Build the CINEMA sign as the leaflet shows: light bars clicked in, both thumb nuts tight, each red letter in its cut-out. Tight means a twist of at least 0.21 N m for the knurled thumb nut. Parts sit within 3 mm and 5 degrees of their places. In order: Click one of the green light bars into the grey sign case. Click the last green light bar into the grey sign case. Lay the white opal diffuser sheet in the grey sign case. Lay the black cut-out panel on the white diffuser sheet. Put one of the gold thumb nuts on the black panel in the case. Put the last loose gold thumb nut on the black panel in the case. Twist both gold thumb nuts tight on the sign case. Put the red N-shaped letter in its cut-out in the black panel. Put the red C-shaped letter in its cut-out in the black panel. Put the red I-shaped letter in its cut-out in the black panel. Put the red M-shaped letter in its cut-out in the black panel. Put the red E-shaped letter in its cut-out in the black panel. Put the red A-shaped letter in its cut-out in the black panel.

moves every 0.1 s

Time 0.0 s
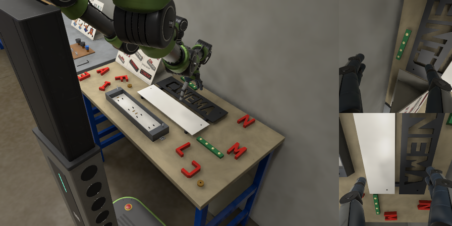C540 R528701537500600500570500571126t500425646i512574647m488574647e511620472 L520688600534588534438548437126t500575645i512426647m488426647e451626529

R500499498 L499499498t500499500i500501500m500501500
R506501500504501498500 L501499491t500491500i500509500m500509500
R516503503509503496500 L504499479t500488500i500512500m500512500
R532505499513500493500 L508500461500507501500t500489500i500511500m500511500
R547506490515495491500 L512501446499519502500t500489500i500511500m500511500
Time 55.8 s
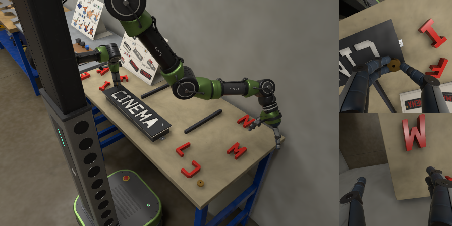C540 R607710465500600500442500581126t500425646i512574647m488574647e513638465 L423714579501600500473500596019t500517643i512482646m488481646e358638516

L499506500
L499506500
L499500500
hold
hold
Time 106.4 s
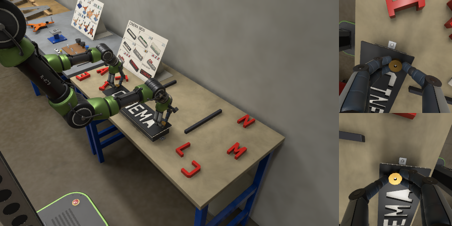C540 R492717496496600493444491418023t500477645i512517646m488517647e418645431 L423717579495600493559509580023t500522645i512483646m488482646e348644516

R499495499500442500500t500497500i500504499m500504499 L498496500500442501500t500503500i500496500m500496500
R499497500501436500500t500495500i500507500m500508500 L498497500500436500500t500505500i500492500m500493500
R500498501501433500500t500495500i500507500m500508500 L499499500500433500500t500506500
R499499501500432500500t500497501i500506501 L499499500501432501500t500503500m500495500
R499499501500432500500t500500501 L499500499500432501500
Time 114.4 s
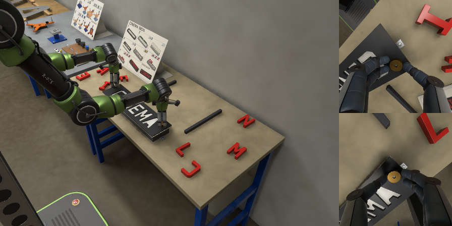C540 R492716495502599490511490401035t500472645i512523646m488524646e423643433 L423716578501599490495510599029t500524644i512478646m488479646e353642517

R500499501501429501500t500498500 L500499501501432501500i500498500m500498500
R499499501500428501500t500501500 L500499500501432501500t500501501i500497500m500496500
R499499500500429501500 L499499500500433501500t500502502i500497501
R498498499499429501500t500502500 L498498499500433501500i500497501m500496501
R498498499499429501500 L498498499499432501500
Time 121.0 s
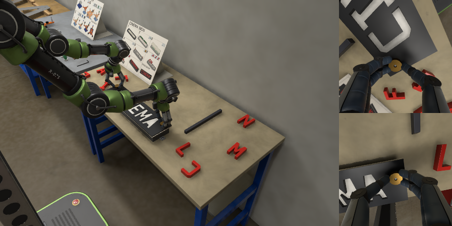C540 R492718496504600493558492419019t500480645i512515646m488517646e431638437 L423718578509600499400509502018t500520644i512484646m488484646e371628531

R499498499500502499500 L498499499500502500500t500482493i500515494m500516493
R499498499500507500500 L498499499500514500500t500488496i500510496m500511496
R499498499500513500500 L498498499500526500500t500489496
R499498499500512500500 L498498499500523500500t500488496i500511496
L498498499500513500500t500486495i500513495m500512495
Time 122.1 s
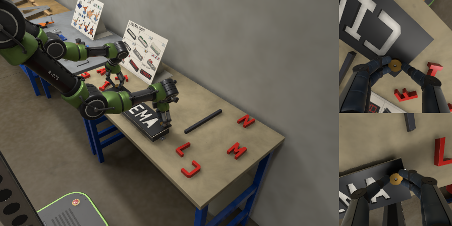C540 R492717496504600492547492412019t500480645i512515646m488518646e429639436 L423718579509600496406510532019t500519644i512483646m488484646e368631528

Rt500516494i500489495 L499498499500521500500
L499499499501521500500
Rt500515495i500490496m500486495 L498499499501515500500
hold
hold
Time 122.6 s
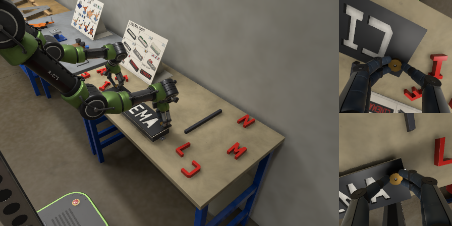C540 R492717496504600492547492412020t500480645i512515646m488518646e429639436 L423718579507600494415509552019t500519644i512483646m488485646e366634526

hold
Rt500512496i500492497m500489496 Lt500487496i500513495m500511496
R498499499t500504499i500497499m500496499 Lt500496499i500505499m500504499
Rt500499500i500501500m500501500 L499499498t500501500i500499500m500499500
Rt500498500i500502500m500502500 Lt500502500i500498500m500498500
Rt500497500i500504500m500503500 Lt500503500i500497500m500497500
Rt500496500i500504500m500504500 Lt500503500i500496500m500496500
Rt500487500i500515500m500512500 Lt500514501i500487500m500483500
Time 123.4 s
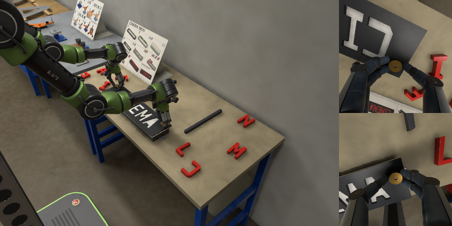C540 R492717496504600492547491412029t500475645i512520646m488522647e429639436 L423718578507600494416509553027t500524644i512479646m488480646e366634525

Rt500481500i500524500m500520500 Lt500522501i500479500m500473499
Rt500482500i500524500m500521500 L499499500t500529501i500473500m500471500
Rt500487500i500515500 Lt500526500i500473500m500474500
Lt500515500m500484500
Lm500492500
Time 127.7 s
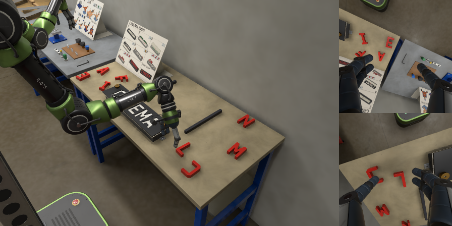C540 R501700453500600500453500588072t500455645i512544646m488544647e418646425 L349648633500600500415500553096t500557646i512444647m488444647e339631550

hold
hold
B501500500
B506500500
B512500500
B518500500
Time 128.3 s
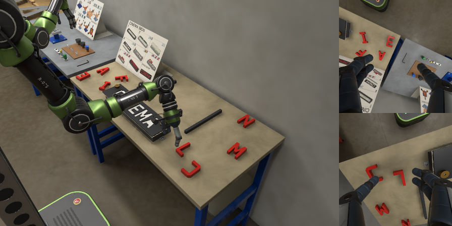C540 R504700455500600500453500588072t500455645i512544646m488544647e420646427 L351647634501600500415500553096t500557646i512444647m488444647e341631552

B524500499
L502500500 B531500499
R501500499 B536500500
B540499500
B543499499
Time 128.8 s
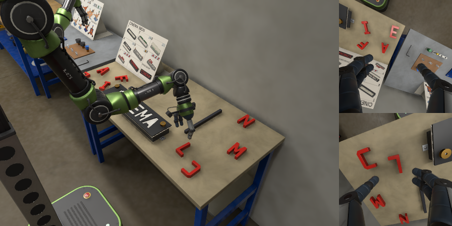C540 R519700467500600500453500588072t500455645i512544646m488544647e433646438 L366648647500600500415500553096t500557646i512444647m488444647e355631563

B547500499
B550500499
B553500499
B555500499
B555500499
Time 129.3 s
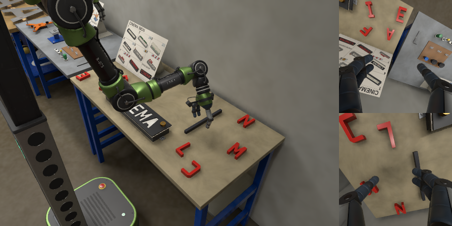C540 R540700484500600500454500589072t500455645i512544646m488544647e455646455 L389648665500600500415500553096t500557646i512444647m488444647e376631580

B555499499
B554499499
B553500499
B551500499
B548500500
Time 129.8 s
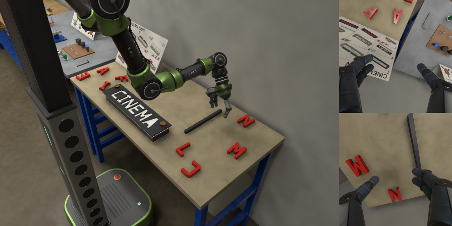C540 R563700502500600500454500589072t500455645i512544646m488544647e477646473 L412647683500600500416500554096t500557646i512444647m488444647e399631599

B545500500
B541500499
B536499499
B531500500
B525500500
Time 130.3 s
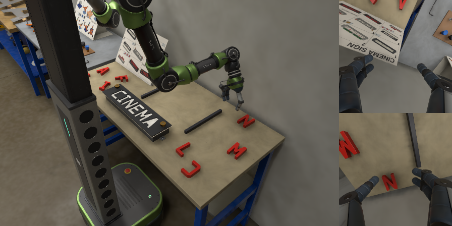C540 R579701515500600500454500589072t500455645i512544646m488544647e493646487 L428648696500600500416500554096t500557646i512444647m488444647e416631612

L498498498500500500500 B519500499
B513500500
B507500500
hold
hold
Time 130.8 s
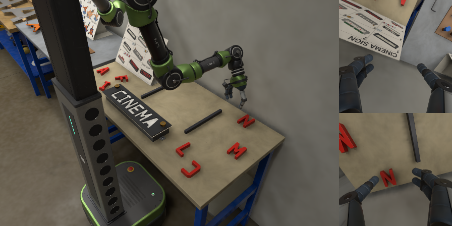C540 R582700517500600500454500589072t500455645i512544646m488544647e498646490 L431648699500600500416500554096t500557646i512444647m488444647e421631616

hold
hold
hold
R510503500500499500500
R521507500500497500500
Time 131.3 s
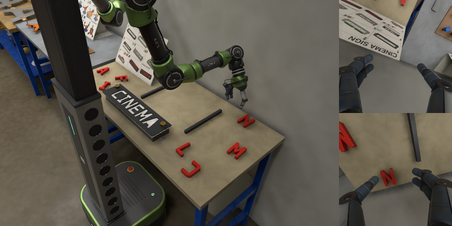C540 R584701517500600500454500589072t500455645i512544646m488544647e499646491 L431648699500600500416500554096t500557646i512444647m488444647e421631616

R534516500500492500500
R541526501500489500500
R541534501500488500500
R536537502501490500500
R523533501501493499500
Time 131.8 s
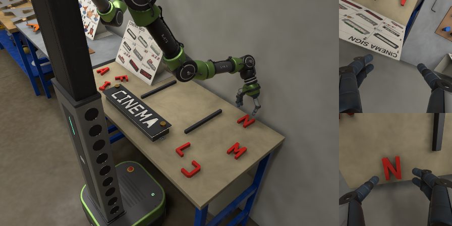C540 R601714518499600500441500581072t500455645i512544646m488544647e513639496 L431647699500600500416500554096t500557646i512444647m488444647e421631616

R511525499
R502514498
hold
R499501499
R499500499500500500500
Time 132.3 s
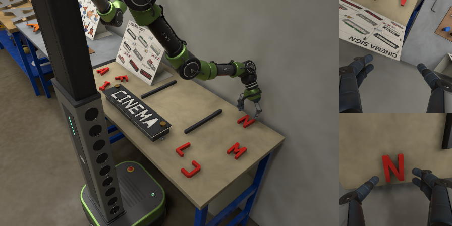C540 R602719518500600500439500580072t500455645i512544646m488544647e517637497 L431647699500600500416500554096t500557646i512444647m488444647e421631616

hold
R499501499
R499507497
R498514495500501500500
R498520495
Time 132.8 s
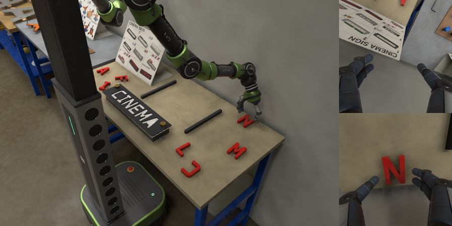C540 R602723517500600500440500580072t500455645i512544646m488544647e518636497 L431647699500600500416500554096t500557646i512444647m488444647e421631616

R499522496
R500519498
R500514498
hold
hold
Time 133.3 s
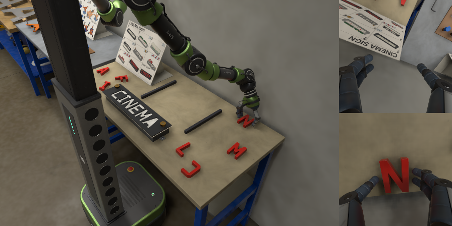C540 R602730517500600500440500580072t500455645i512544646m488544647e522633499 L431647699500600500416500554096t500557646i512444647m488444647e421631616

hold
hold
hold
R499500499t500508500i500491500m500492500
Rt500512500i500488500m500488500
Rt500512500i500488500m500488500
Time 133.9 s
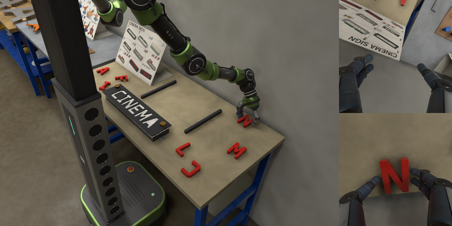C540 R602730517500600500440500580061t500460646i512538647m488539647e522633499 L431647699500600500416500554096t500557646i512444647m488444647e421631616

Rt500501500i500499500m500499500
Rt500507499i500495499m500495499
Rt500517496i500487498m500488498
Rt500526492i500480495m500480495
Rt500524493
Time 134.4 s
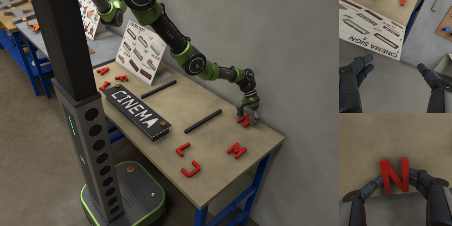C540 R602730517500600500440500580050t500467645i512534646m488534647e522633499 L431647699500600500416500554096t500557646i512444647m488444647e421631616

R499493499t500525493i500478495m500479495
R499484499t500524493
R491475500500503500500
R476469502500509500500
R458469505500518500500
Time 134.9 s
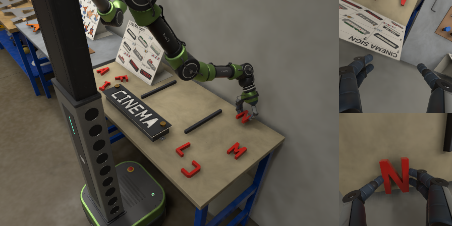C540 R598721517500600500445500584050t500467645i512534646m488534647e515638497 L431647699500600500416500554096t500557646i512444647m488444647e421631616

R443472508501528500500
R435477514503537498500
R433482521507543495500
R439487529512546493500
R448491534517547491500
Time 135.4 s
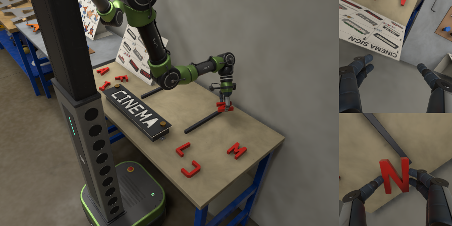C540 R571712527510599509502491600050t500467645i512534646m488534647e496646491 L431647699500600500416500554096t500557646i512444647m488444647e421631616

R456494537522547491500
R460496538525547493500
R458496536525548497500
R453494531523549504500
R445494523519548510500
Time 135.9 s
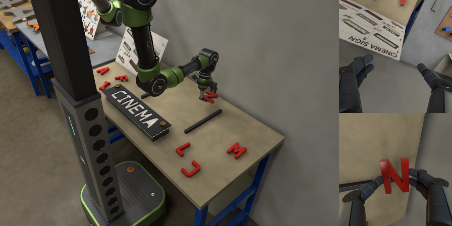C540 R551710544531591526565459564050t500467645i512534646m488534647e482650484 L431647699500600500416500554096t500557646i512444647m488444647e421631616

R438494515515547516500
R432494506510544519500
R431493498506539521500
R430493491501534521500
R430493486498529521500
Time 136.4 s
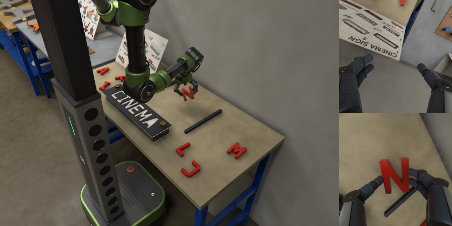C540 R521707545520596519597478507050t500467645i512534646m488534647e470650473 L431647699500600500416500554096t500557646i512444647m488444647e421631616

R429495484495527519500
R429496483494526516500
R429496484493526514500
R429495486494527511500
R429496490494529509500
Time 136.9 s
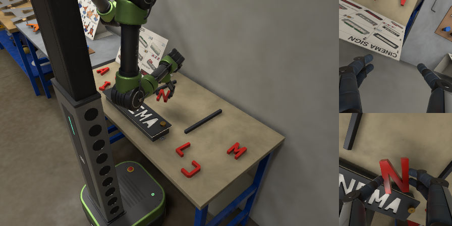C540 R489705539504600505595497468050t500467645i512534646m488534647e461648457 L431647699500600500416500554096t500557646i512444647m488444647e421631616

R427497493496531506500
R427499497497532504500
R430502501499532503500
R433506505500529502500
R434511507501521502500
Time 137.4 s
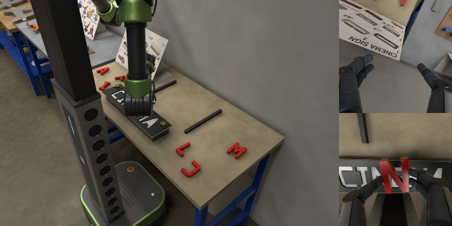C540 R458706539502600499570498429050t500467645i512534646m488534647e473643441 L431647699500600500416500554096t500557646i512444647m488444647e421631616

R442515507502513502500
R461519505
R480519502
R492513500
hold
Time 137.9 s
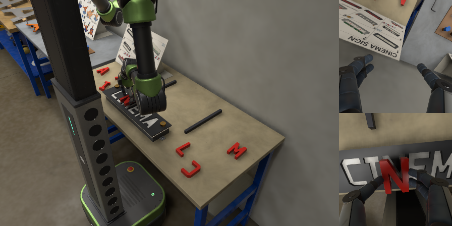C540 R445713541500600500564500423050t500467645i512534646m488534647e483645446 L431648699500600500416500554096t500557646i512444647m488444647e421631616

hold
hold
hold
R500500499
R501502500
R501503501499501499500
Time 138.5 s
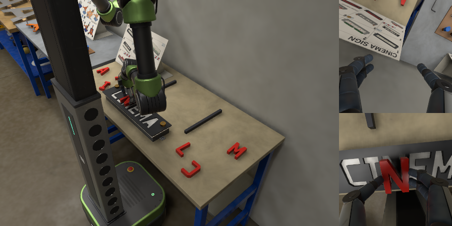C540 R445713541500600500564500423050t500467645i512534646m488534647e483645446 L431648699500600500416500554096t500557646i512444647m488444647e421631616

R501504502
R501505501
R501507500
R500507500
R500506500
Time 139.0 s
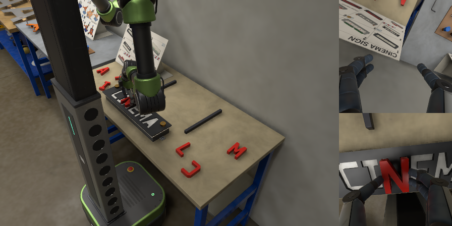C540 R446716542501600499563499423050t500467645i512534646m488534647e482645447 L431647699500600500416500554096t500557646i512444647m488444647e421631616

R500506499
R500506499
hold
R500502499t500521495i500480495
R500499499t500520495i500480495m500481495
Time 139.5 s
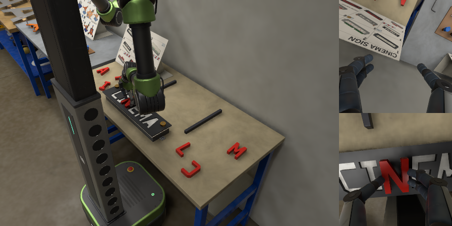C540 R446718542501600499563499423046t500469644i512532646m488532646e482646448 L431647699500600500416500554096t500557646i512444647m488444647e421631616

hold
Rt500520495
hold
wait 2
Rt500513497i500489498m500489498
Rt500502500i500498500m500498500
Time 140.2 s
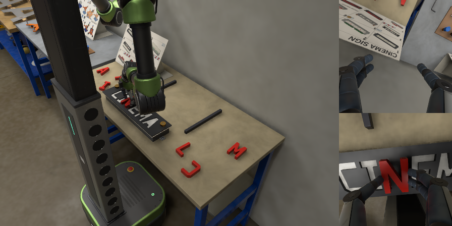C540 R446717542501600499564499423050t500466645i512533646m488533646e482646448 L431647699500600500416500554096t500557646i512444647m488444647e421631616

Rt500499500i500501500m500501500
Rt500498500i500502500m500502500
R500500499t500498500i500502500m500503500
Rt500494500i500506500m500506500
Rt500485500i500515500m500514500
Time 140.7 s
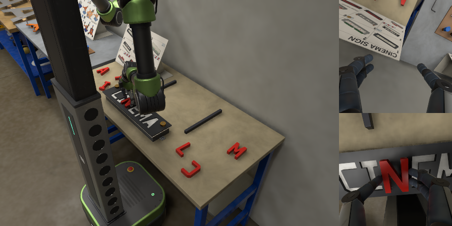C540 R446718542501600499564499423057t500463645i512537647m488537647e482646448 L431647699500600500416500554096t500557646i512444647m488444647e421631616

Rt500480500i500520500m500519500
Ri500516500
hold
Rt500497500
hold
hold
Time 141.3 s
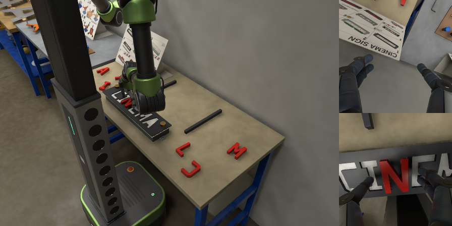C540 R446718542501600499563499423096t500443646i512556647m488556647e482646448 L431647699500600500416500554096t500557646i512444647m488444647e421631616

R499499499
R499495499
R500485499
R508476501500497500500
R522469504500491500500
R539470504500483500500
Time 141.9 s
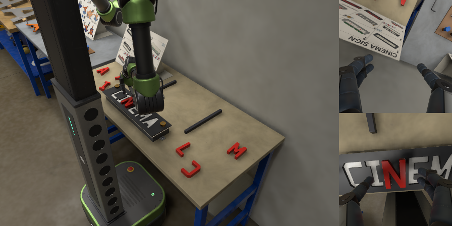C540 R449710543501600499567499425096t500443646i512556647m488556647e480645446 L431647699500600500416500554096t500557646i512444647m488444647e421631616

R556476501500476500500
R566483496500473500500
R571489489501473499500
R571493482502475498500
R571497476503478497500
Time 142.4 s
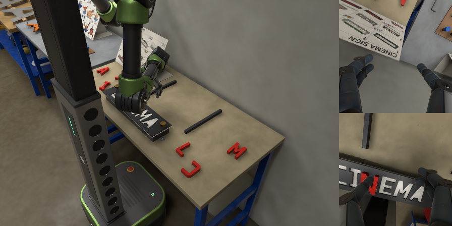C540 R477703541501600502590500456096t500443646i512556647m488556647e464646450 L431648699500600500416500554096t500557646i512444647m488444647e421631616

R570500473504481494500
R570501471505484491500
R568503470505487488500
R567504468505489485500
R565506467503489483500
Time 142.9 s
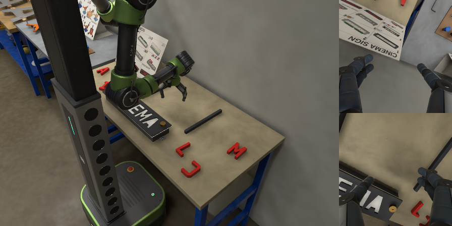C540 R508703529512598513597491479096t500443646i512556647m488556647e455647460 L431647699500600500416500554096t500557646i512444647m488444647e421631616

R564508466501489481500
R561509462498487480500
R556509455494485481500
R550507446490482483500
R543505438487480486500
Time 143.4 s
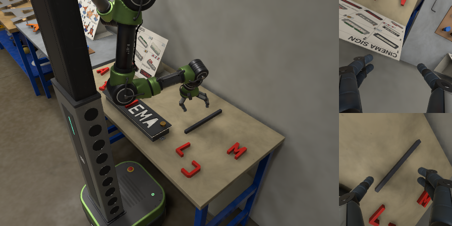C540 R535706511535592516593464501096t500443646i512556647m488556647e453648468 L431648699500600500416500554096t500557646i512444647m488444647e421631616

R534504433484479489500
R524504430482479494500
R514505428481479499500
R503505425482480504500
R493505424483481508500
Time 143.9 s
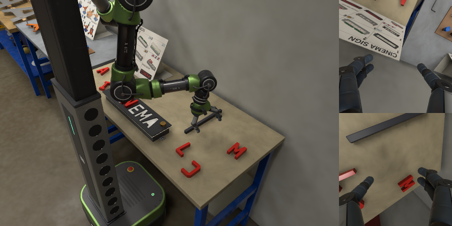C540 R546708480538592507584463540096t500443646i512556647m488556647e453649474 L431647699500600500416500554096t500557646i512444647m488444647e421631616

R483504425485484513500
R475504429488486516500
R469504432491489518500
R465507437494491518500
R463511442498493518500
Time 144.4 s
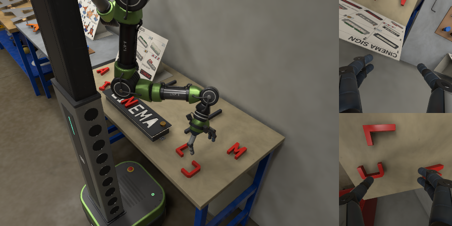C540 R534710449514599499578489561096t500443646i512556647m488556647e456649480 L431647699500600500416500554096t500557646i512444647m488444647e421631616

R467516454500495515500
R477521471500497510500
R488520486499499505500
R495513494
hold
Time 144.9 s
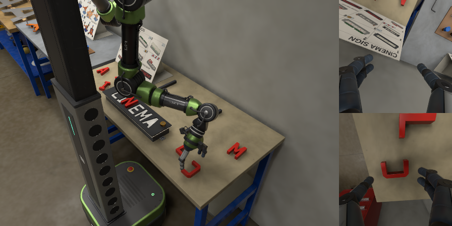C540 R524718437500600501576500565096t500443646i512556647m488556647e459649482 L431647699500600500416500554096t500557646i512444647m488444647e421631616

hold
hold
R499510500
R499519501
R499526501
